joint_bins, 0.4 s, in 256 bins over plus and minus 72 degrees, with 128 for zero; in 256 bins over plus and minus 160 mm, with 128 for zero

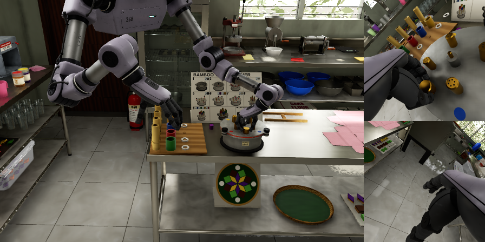R joints 11 30 122 48 -92 -12, 481 -310 413, 0 0 -100, 82 57 0, 96, tips 15 -12 123, 26 105 124, 5 106 125, -16 106 122, -40 102 103. L joints 29 9 44 20 -109 -161, 409 341 125, 0 0 -100, 91 43 0, 26, tips 15 -26 124, 22 -66 125, 5 -67 125, -12 -43 56, -28 -40 51. Torso joints 706. Base. Camera 1082 -887 806, -60 68 -43, 75 66 0

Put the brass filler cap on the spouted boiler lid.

128 128 128 128 128 128 255 128 128 128 128 128 128 128 128 128 128 128 128 128 128 128 123 133 139 145 127 151 77 128 133 129 128 124 129 128 126 129 128 128 128 128 128 128 128 128 128 128
